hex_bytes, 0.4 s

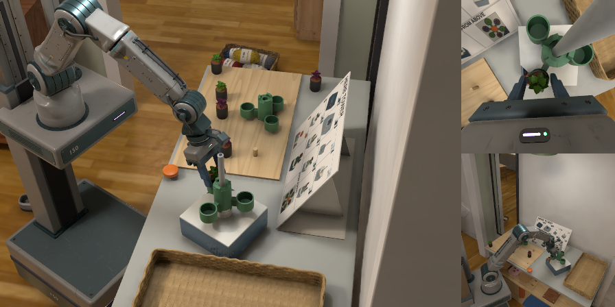R -81 1238 1210, 24 95 -17, -57 0 -82, 50. Camera 1399, -2 69 72, 100 3 0

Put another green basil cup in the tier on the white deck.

7F07F767C8008008008C0
